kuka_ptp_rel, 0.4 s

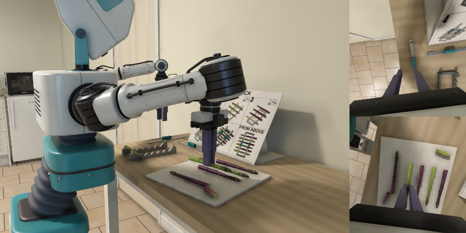R joints 113 52 -107 116 -76 85 -42, 403 -217 68, 0 0 -100, 97 23 0, 11. L joints 102 50 -90 79 96 -101 -147, 523 341 112, 0 0 -100, 7 -100 -1, 39. Torso joints 307. Base. Camera -143 -948 376, 49 85 -18, 87 -50 0

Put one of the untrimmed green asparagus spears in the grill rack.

R: PTP_REL {A1 -0.16, A2 -3.57, A3 1.12, A4 0.04, A5 0.91, A6 -0.32, A7 4.10}
R: GRIP(8.0)
